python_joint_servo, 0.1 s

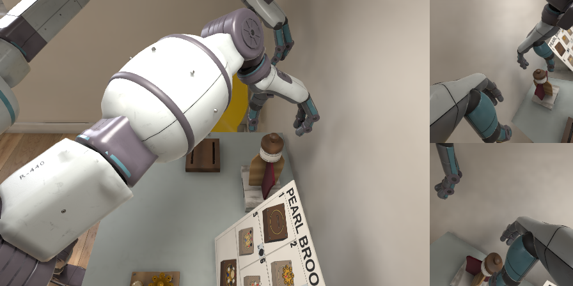R joints 141 -8 -88 65 -109 75 -121, 814 361 269, 2 0 -100, 95 31 2, 87, tips 21 5 154, 30 112 155, 6 112 155. L joints 14 108 34 90 108 -63 -1, 731 570 324, 0 0 -100, -98 20 0, 62, tips 21 -16 153, 30 -99 155, 6 -100 155. Torso joints 283. Camera 800 -136 710, -18 66 -73, 96 29 2
right.servo_j([2.461, -0.145, -1.533, 1.127, -1.898, 1.313, -2.120])
right.gripper.move(0.087)
right.move_thumb(0.021, 0.005, 0.154)
right.move_index(0.030, 0.112, 0.155)
right.move_middle(0.006, 0.112, 0.155)
left.servo_j([0.245, 1.893, 0.592, 1.573, 1.890, -1.103, -0.024])
left.gripper.move(0.062)
left.move_thumb(0.021, -0.016, 0.153)
left.move_index(0.030, -0.099, 0.155)
left.move_middle(0.006, -0.100, 0.155)
torso.move(0.283)

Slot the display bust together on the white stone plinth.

right.servo_j([2.482, -0.150, -1.517, 1.109, -1.882, 1.329, -2.139])
right.gripper.move(0.106)
right.move_thumb(0.021, -0.006, 0.154)
right.move_index(0.030, 0.123, 0.155)
right.move_middle(0.006, 0.123, 0.155)
left.gripper.move(0.063)
left.move_index(0.030, -0.100, 0.155)
